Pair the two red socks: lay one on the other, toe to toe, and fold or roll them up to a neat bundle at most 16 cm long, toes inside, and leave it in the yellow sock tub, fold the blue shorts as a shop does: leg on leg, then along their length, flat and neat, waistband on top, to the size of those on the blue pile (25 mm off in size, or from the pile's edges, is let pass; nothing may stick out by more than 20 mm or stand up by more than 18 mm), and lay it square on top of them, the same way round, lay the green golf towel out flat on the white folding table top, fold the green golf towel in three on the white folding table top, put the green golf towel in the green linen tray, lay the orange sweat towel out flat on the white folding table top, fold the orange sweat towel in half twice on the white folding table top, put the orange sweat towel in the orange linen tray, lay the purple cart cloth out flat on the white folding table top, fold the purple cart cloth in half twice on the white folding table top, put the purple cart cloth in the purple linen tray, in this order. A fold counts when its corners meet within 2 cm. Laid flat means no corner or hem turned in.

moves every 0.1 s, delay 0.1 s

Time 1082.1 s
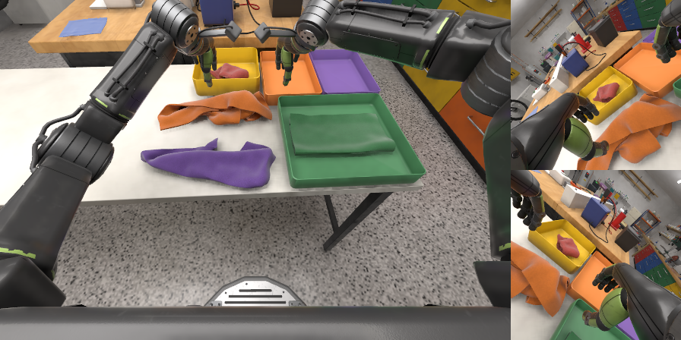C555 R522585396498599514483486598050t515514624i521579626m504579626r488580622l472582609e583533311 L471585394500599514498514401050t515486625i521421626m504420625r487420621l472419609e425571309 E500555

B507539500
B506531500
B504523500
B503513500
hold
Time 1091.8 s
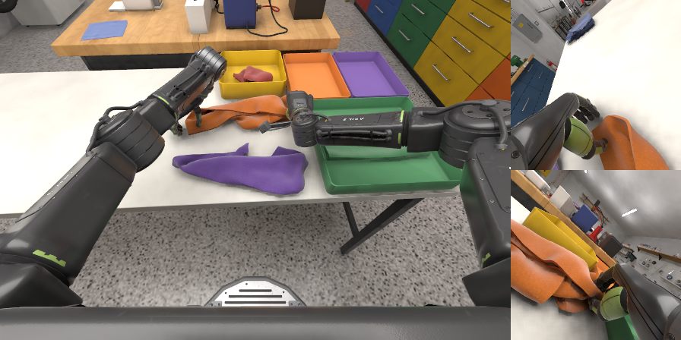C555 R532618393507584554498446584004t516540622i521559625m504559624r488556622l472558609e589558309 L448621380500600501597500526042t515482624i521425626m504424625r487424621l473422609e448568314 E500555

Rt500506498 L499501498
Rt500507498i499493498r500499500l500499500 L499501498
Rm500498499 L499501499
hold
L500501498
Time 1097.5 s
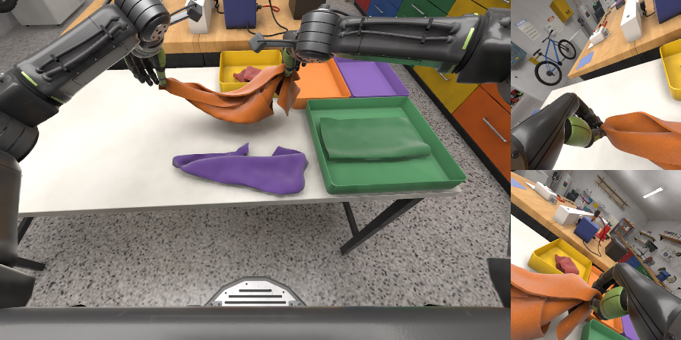C555 R523577389499595531497469595003t516539623i521558625m504556624r488553622l472555609e589529308 L439579381494599508560510421000t515463625i521450626m504451625r487453621l472451609e406553305 E500555

R497484499496500500500 L491482500501513501500
R498485499 L493485500501512500500
R499490499498500500500 L495489499502509500500
R500494499 L496492499501505500500
R500496499 L498495499500503500500
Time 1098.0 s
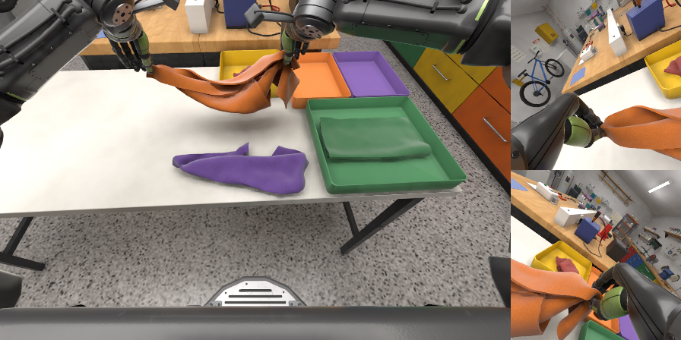C555 R522570389499596526497474596003t516539623i521558625m504556624r488552622l473554609e587525308 L435571382495599512541513410000t515463625i521450626m504451625r487453621l472451609e399550300 E500555

R501497499500500501500
L501499499
R501499498
hold
hold
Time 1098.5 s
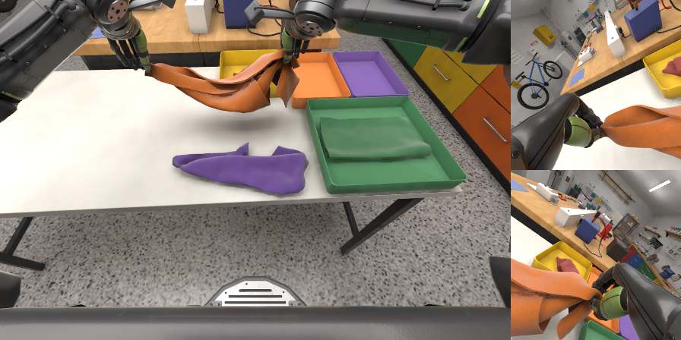C555 R522570389499597526497474596003t516539623i521558625m504556624r488552622l473554609e587525308 L435570382495599512540513409000t515463625i521450626m504451625r487453621l472451609e398550299 E500555

L501499499
L502499499
hold
hold
hold
B500502500
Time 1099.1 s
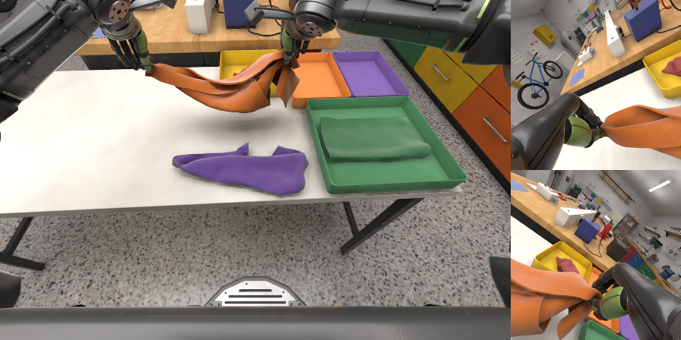C555 R522570389499597526497474596003t516539623i521558625m504556624r488552622l473554609e587525308 L435571382495599512540513409000t515463625i521450626m504451625r487453621l472451609e398550299 E500555

B499507500
B498514500
B497521500
B497528500
B496535500
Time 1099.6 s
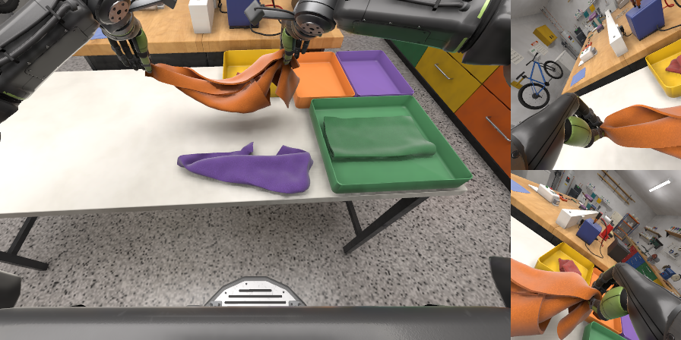C555 R522570389498597526497474596003t516539623i521558625m504556624r488552622l473554609e586525307 L435570382494599512540513409000t515463625i521450626m504451625r487453621l472451609e397550299 E500555

B495542500
B494547500
B494552500
L499499499 B493556500
B493559500
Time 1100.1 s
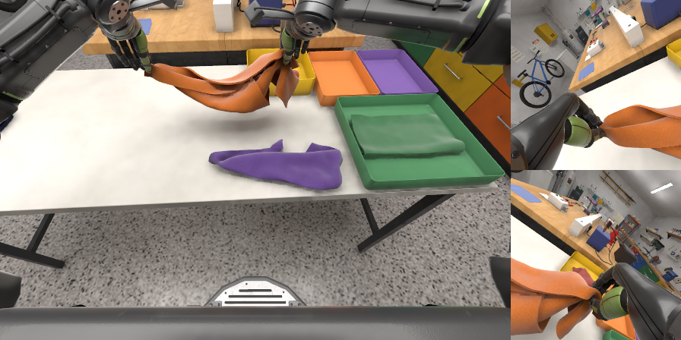C555 R522570389498597526497474596003t516539623i521558625m504556624r488552622l473554609e587525308 L435570382495599512540513409000t515463625i521450626m504451625r487453621l472451609e398550299 E500555

B493561500
B493563500
B492565500
B492565500
B492563500
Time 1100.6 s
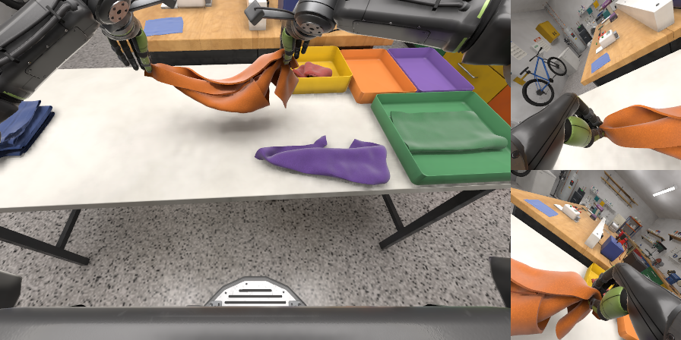C555 R522570389499597526497474596003t516539623i521558625m504556624r488552622l473554609e587525307 L435571382495599512540513409000t515463625i521450626m504451625r487453621l472451609e398550299 E500555

B493562500
B493560500
B493556500
B494551500
B495547500
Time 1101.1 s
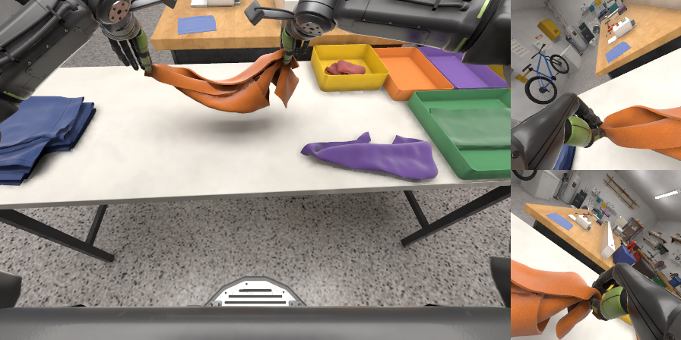C555 R522570389499597526497474596003t516539623i521558625m504556624r488552622l473554609e588525308 L435571382495599512540513409000t515463625i521450626m504451625r487453621l472451609e399550299 E500555

B495542500
B495536500
B496529500
B498522500
B499515500
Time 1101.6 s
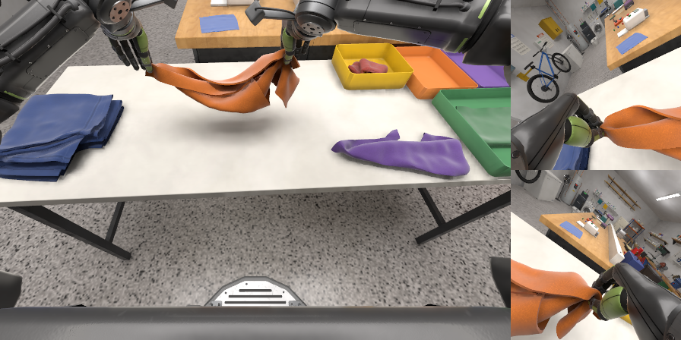C555 R522570389499597526497474596003t516539623i521558625m504556624r488552622l473554609e588525308 L435571382495599512540513409000t515463625i521450626m504451625r487453621l472451609e399550300 E500555

B499507500
hold
hold
hold
hold
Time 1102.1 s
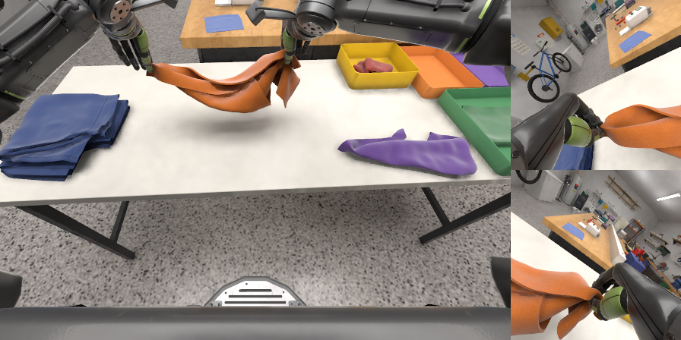C555 R522570389499597526497474596003t516539623i521558625m504556624r488552622l473554609e587525308 L435570382495599512540513409000t515463625i521450626m504451625r487453621l472451609e398550299 E500555

R499499499 L499499499
hold
hold
hold
hold
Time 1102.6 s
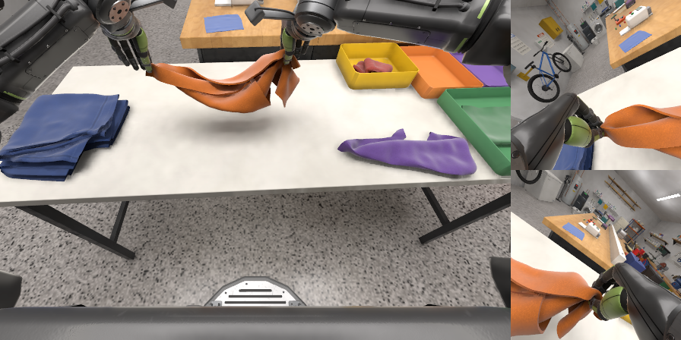C555 R522570389499597526497474596003t516539623i521558625m504556624r488552622l473554609e587525308 L435571382495599512540513409000t515463625i521450626m504451625r487453621l472451609e398550299 E500555

hold
hold
hold
hold
hold
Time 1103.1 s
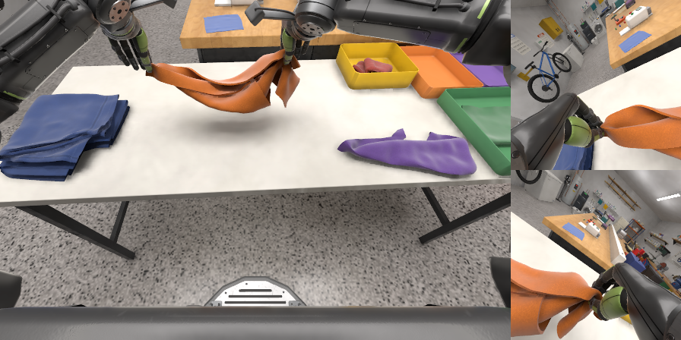C555 R522570389499597526497474596003t516539623i521558625m504556624r488552622l473554609e587525308 L435570382495599512540513409000t515463625i521450626m504451625r487453621l472451609e398550299 E500555

hold
hold
hold
hold
hold
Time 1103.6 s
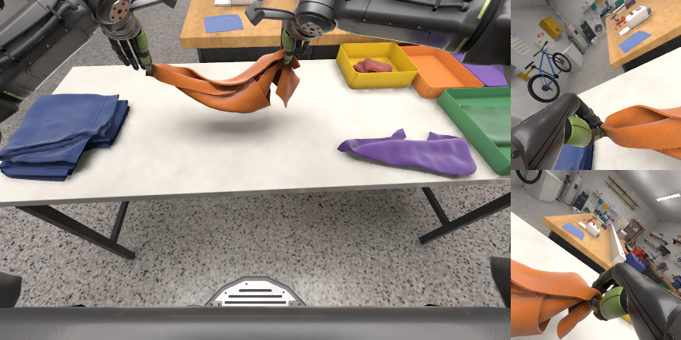C555 R522570389499597526497474596003t516539623i521558625m504556624r488552622l473554609e587525308 L435570382495599512540513409000t515463625i521450626m504451625r487453621l472451609e398550299 E500555

R503498499t501509498i499493498
R506497499t500506499i499494499m500499500
R509497499499500500500t500504499i499495499
R511496499r500499500l500499500
R512496500499500500500t500504499m500498500r500498500
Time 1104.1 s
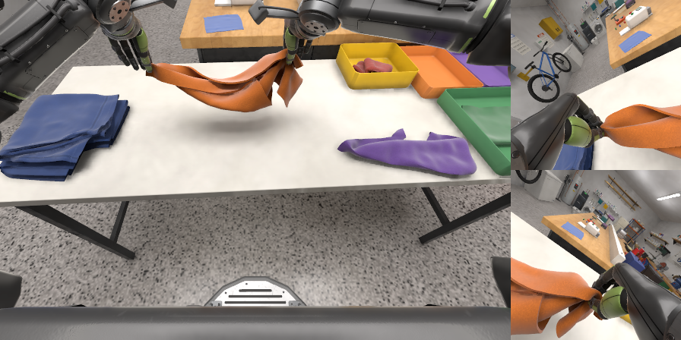C555 R524569389499597526497474597004t515539624i521558626m504557625r488552622l473554609e589525307 L435571382495599512540513409000t515463625i521450626m504451625r487453621l472451609e398550299 E500555

R513496500499500500500t500503499i500496499
R514497500498500500500m500499500
R513497499l500499500
R513496499499500500500t500503500
R513496499
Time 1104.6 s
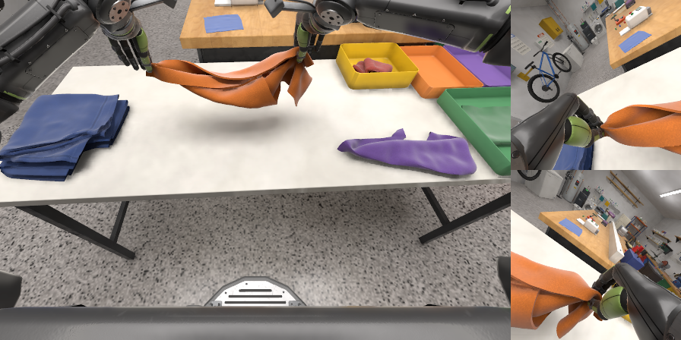C555 R531568389499597523497477597004t515538624i521557626m504556625r488551622l473553609e593525305 L435570382495599512540513409000t515463625i521450626m504451625r487453621l472451609e398550299 E500555

R511497499499500500500
R509497499m500498500r500499500
R507497500499500499500i500496499l500499500
R505498500
R502498499t500504499
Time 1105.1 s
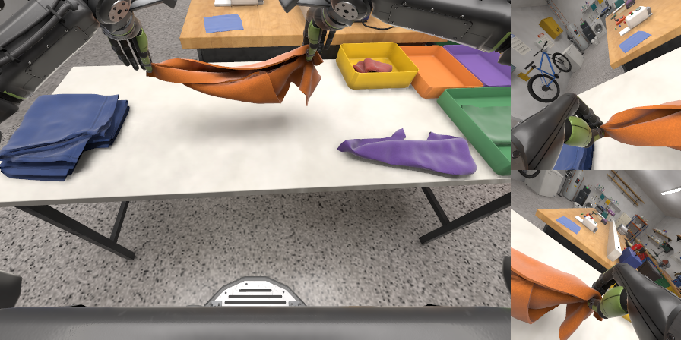C555 R536567389499598521497479598004t515537625i521557626m504556626r488550622l473552609e596525304 L435570382495599512540513409000t515463625i521450626m504451625r487453621l472451609e398550299 E500555

Ri500495499r500499500l500499500
Rm500498499
hold
hold
hold
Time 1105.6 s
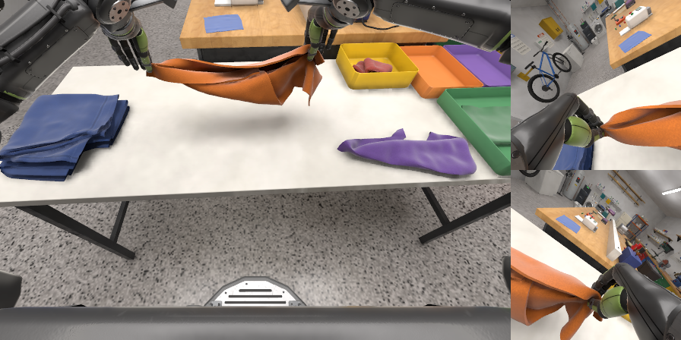C555 R537567389500598521496479598004t516537625i521556626m504555626r488549622l472551609e596525303 L435570382495599512540513409000t515463625i521450626m504451625r487453621l472451609e398550299 E500555

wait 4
R499504498503500501500e500500500 L500503499500501500500
R498509498505500501500 L500507499500502500500
R497514497508500500500 L500512498500503500500
R495517496510501500500 L500515498501503500500
R494521495511501501500 L499518499501503500500
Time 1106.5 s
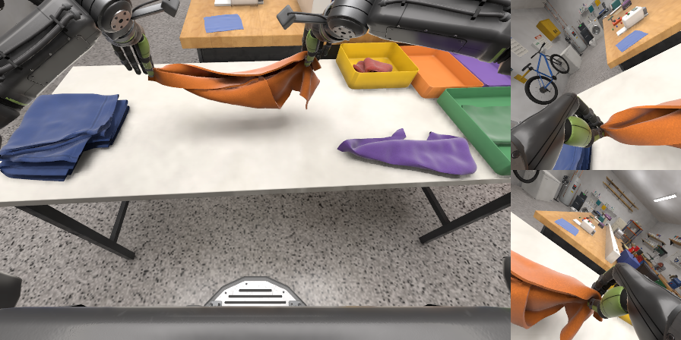C555 R535572389499595530497470595004t516537625i521556626m504555626r488549622l472551609e597527303 L435575382495599512537513408000t515463625i521450626m504451625r487453621l472451609e397551299 E500555

R493522495512500501500 L499518499501504500500
R494522495512500501500 L500518498500504501500
R494522495512500500500 L500518498500504501500
R495522494512500500500t500505499e499521504 L501517498501504500500
R494522493511500501500e497520504 L500517497501504500500
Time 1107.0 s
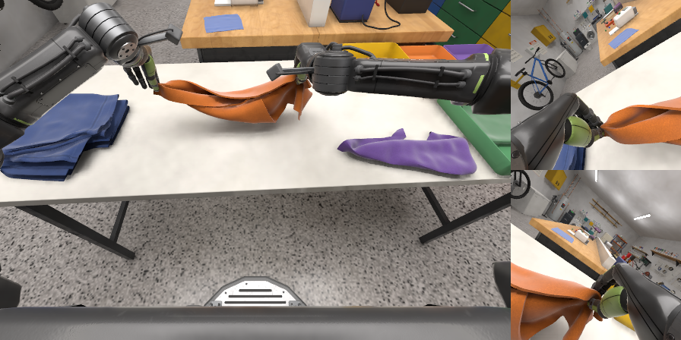C555 R532584388499587550498450587004t515537625i521556626m504555626r488549622l472551609e599537304 L435585382495599513530514406000t515463625i521450626m504452625r487453621l472451609e395557296 E500555

R494521492511500501500 L500516496501504500500
R495521489511500500500r500499500l500499500 L500517493501505500500e494505493
R495520487510500500500m500498499 L501515491501505500500
R495520485510500500500 L501516489501504500500
R495521483510500500500 L501516488501504500500
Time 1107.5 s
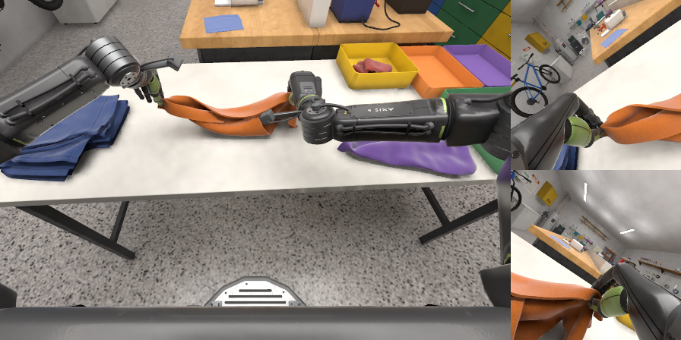C555 R528596383498575566498434575003t515538625i521557627m504555626r488548622l472550609e598549306 L435595379496599515522516404000t515463625i521450626m504452625r487453621l472451609e391561291 E500555

R495520481510500500500 L501515487501504500500
R495519479510500501500 L501515485500504500500
R497519479509500501500e495520499 L500514484500504500500
R498517481507500500500 L500512485501504500500
R497513483506500500500 L501509487501503500500
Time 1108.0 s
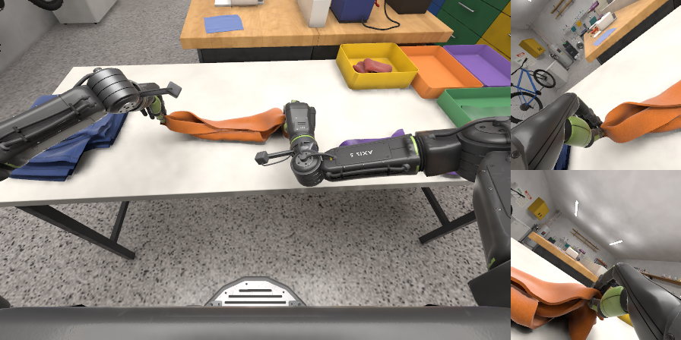C555 R526606373497562578499422562003t515538625i521557627m504555626r488548622l472550609e596563305 L435604372497599517515517403000t515463625i521450626m504452625r487453621l472451609e386564285 E500555

R498510487505500500500 L501507490500502500500
R500507491503500500500 L501504493
R501503495 L501502496500501500500
hold
hold
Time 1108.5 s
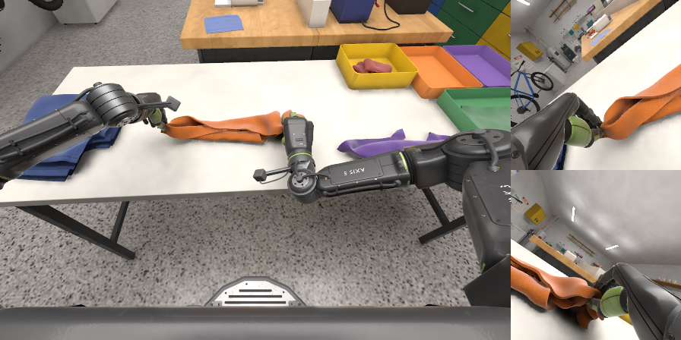C555 R525611368498557582499418557003t515538625i521557627m504555626r488548622l472550609e595569305 L435608368498599517511517402000t515463625i521450626m504452625r487453621l472451609e384566281 E500555

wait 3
R501499500 L501498500
hold
hold
R501499499
hold
hold
R501498500t500503499i500496499m500499500r499502500l500502501
R501497500t500499500i500500499m500502500r499507500l499507501
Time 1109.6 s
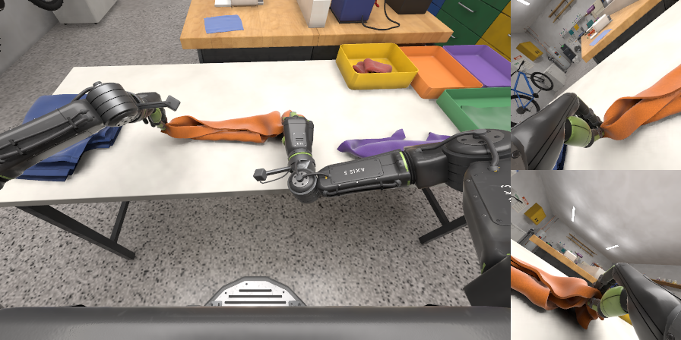C555 R525611369498558582499418558003t515538625i521557627m504555626r488548622l472550609e595569305 L435607369498599517512517402000t515463625i521450626m504452625r487453621l472451609e384565282 E500555

R501495501t500493500i500506499m500507500r500511500l500513501
R501494502t500496500i499503499m500504500r501507499l500510500
R501494503t500488499i499511499m500510500r500515500l500510500
R500495502t500496500i500504500m500504500r500507500l501506499
R500496501t500492500i500508500m500508500r500510500l501508499
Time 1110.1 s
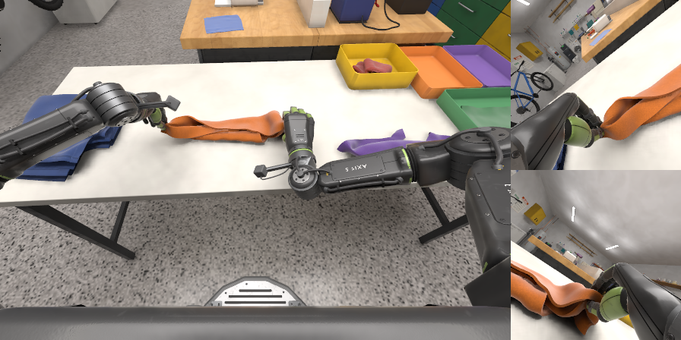C555 R525608370498558582499418558019t515530625i521564625m504563626r488562622l472564610e595568305 L435607369498599517512517402000t515463625i521450626m504452625r487453621l472451609e384565282 E500555

R500497500t500496500r500505500l500507500
R501498500l500505500
hold
Rr500501500
hold
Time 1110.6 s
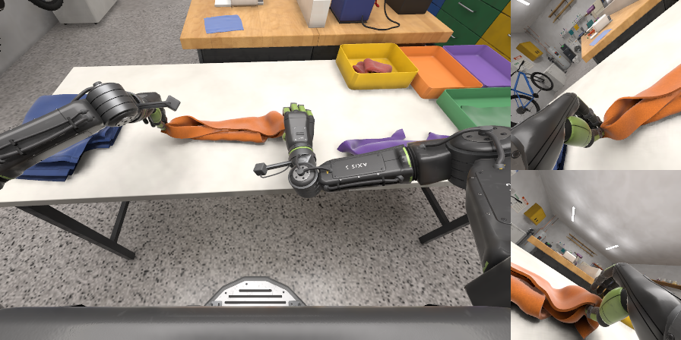C555 R525608371498558582499418558030t515524624i521569625m504569626r488569622l473571609e595567305 L435607369498599517512517402000t515463625i521450626m504452625r487453621l472451609e384565282 E500555

hold
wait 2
R501499500
R501499502
R501499503e498497502
R501499504e498497503
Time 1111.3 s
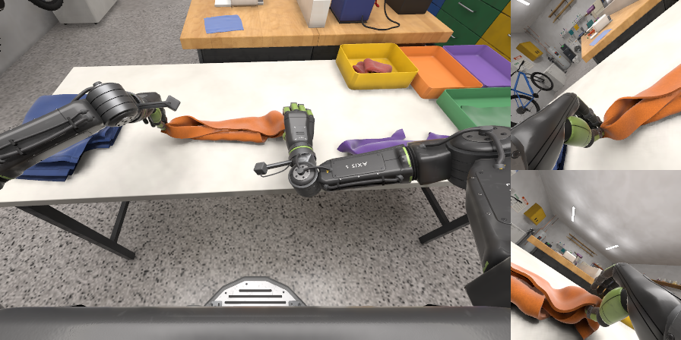C555 R526608372498558582499418558030t515524624i521569625m504569626r488570622l473571609e595567305 L435607369498599517512517402000t515463625i521450626m504452625r487453621l472451609e384565282 E500555

R501499504e499499502
R501499503e499500500
Re499499500
hold
hold
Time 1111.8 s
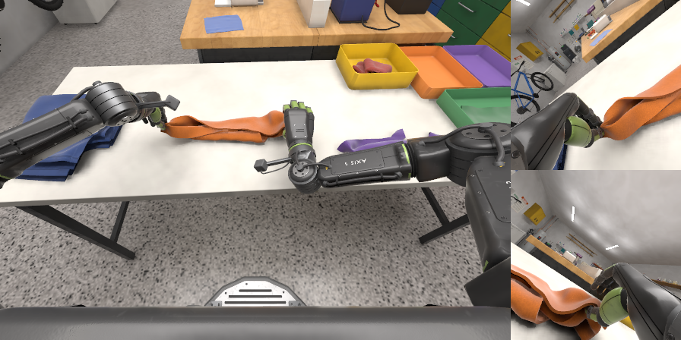C555 R526608373498558582499418558030t515524624i521569625m504569626r488570622l473572609e594566306 L435607369498599517512517402000t515463625i521450626m504452625r487453621l472451609e384565282 E500555

hold
Rt500502500i500498500m500498500r500499500l500499500
R501500499t500504499m500498499r500493500l500493500
Rt501508498i500496499m500497499
R501500498t500501500i500499500m500499500r500494500l500494500
R501500498t500504500i500497500m500498500r500497500
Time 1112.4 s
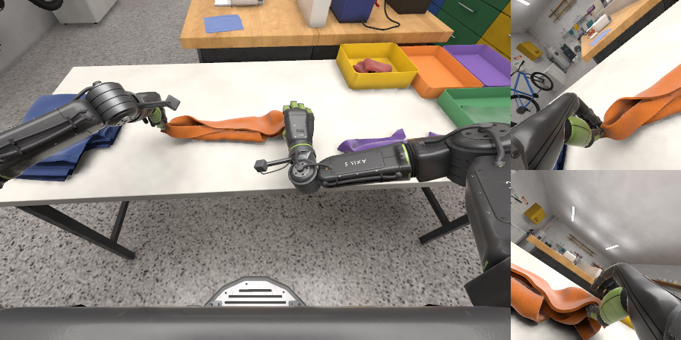C555 R526608373498558582499418558022t516529623i521566625m504567625r488564622l472565609e594566306 L435607369498599517512517402000t515463625i521450626m504452625r487453621l472451609e384565282 E500555

R501501498t499500501i500497500m500496500r500496500l500496500
R501501498t500503501i500495500m500495500r500495500l500495500
R501501497t500503500i500495500m500495500r500495500l500495500
Rt500504500i500496500m500495500
Rt500505500i500495500m500495500r500498500
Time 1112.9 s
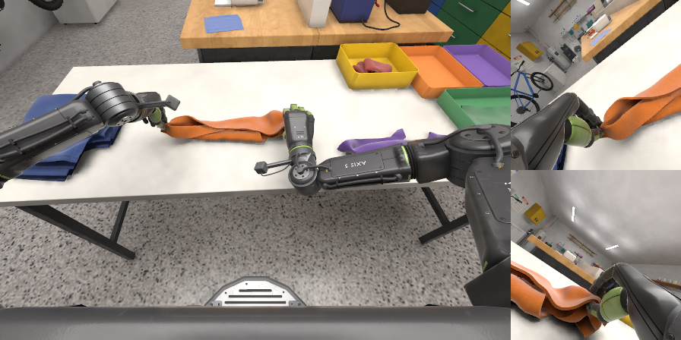C555 R526609372498558582499418558015t515532624i521561625m504561625r488558622l472559609e595567305 L435607369498599517512517402000t515463625i521450626m504452625r487453621l472451609e384565282 E500555

Ri500495500m500495500r500495500l500495500
Rt500504500i500495500m500495500r500495500l500495500
R501500499t500505500i500495500m500495500r500494500l500495500
Rt500505500i500495500m500495500r500494500l501494500
Rt500505500i500495500m500494500r500495500
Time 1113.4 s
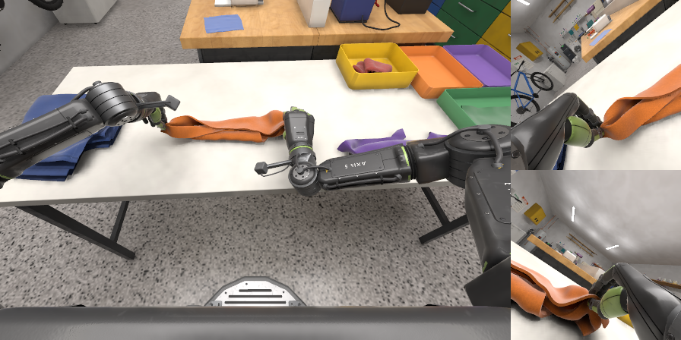C555 R526609372498558582499418558002t515537625i521555626m504554626r488551622l472553609e595567305 L435607369498599517512517402000t515463625i521450626m504452625r487453621l472451609e384565282 E500555

Rt500506500i500493499m500494500
Rt500508499i500493498m501494499
Rt500509497i500494498m501497498l500499500
Rt500516495i499491497m501495497
Rt501521492i499489496m500494496
Rt501522492
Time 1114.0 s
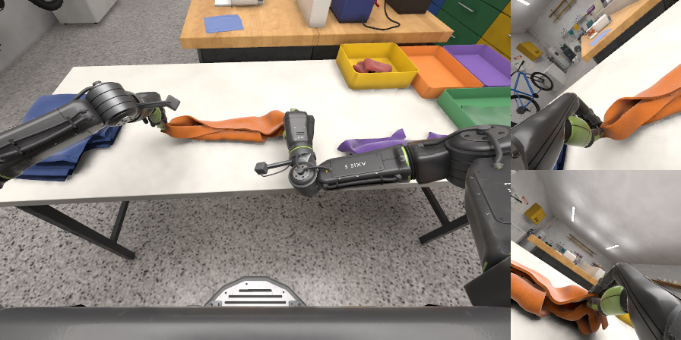C555 R526609372498558582499418558000t516537626i522551626m504550626r488547622l473549609e595567305 L435607369498599517512517402000t515463625i521450626m504452625r487453621l472451609e384565282 E500555

hold
hold
R501492499499500500500 L500492499501500500500
R501484499497500500500 L500486500
R502476499496500500500e508481500 L500479500501500500500
